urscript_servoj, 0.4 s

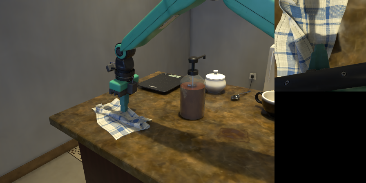R joints -5 51 75 47 -3, 602 57 1022, 13 1 -99, 14 -99 1, 0. Camera 38 559 1386, 65 -66 -37, -73 -68 -7
servoj([-0.0936, 0.8827, 1.3067, 0.8169, -0.0487])
rq_move(255)

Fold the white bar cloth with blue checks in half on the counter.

servoj([-0.1035, 0.7655, 1.3654, 0.9564, -0.0627])
rq_move(123)
